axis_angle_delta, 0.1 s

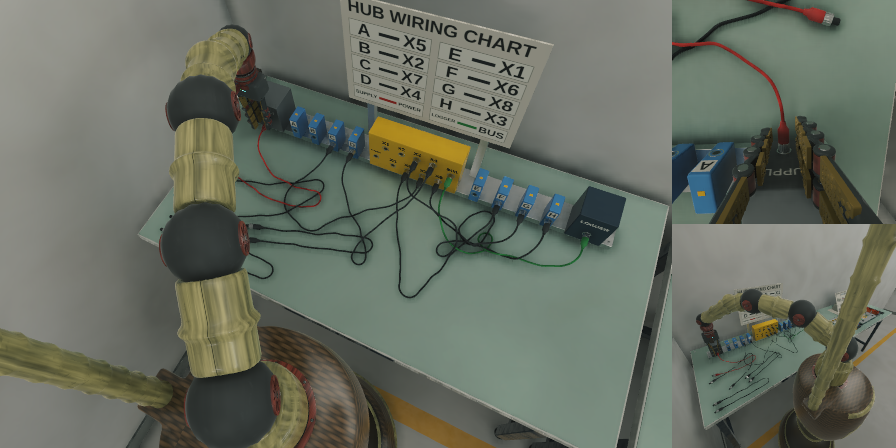R 694 446 933, 0 0 -100, 0 100 0, 28. Base. Camera 76 -202 1923, 37 27 -89, 44 -89 -9

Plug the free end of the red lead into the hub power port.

position: -2.6 0.8 2.6; rotation: -0.01 0.01 1.00 13.5
base: 0.0 0.0 0.0
